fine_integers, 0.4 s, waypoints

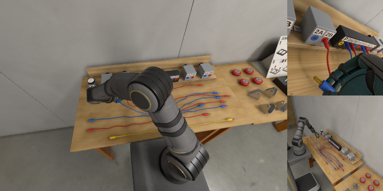R 425 234 940, 5 3 -100, 62 -79 1, 9, tips 13 27 104, 19 48 106, 5 49 105. Base. Head -9 55. Camera 11 149 1553, 57 -9 -82, -15 -99 0
42475,23414,94037,-29567,-10248,-932,874,1254,2708,10408,1947,4801,10554,477,4884,10502,0,0,0,-1507,9584

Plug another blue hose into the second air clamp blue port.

49571,20970,93071,-31219,-2733,-949,0,1470,4233,9873,1794,3911,10232,449,4141,10176,20,1,-1,-1497,9581
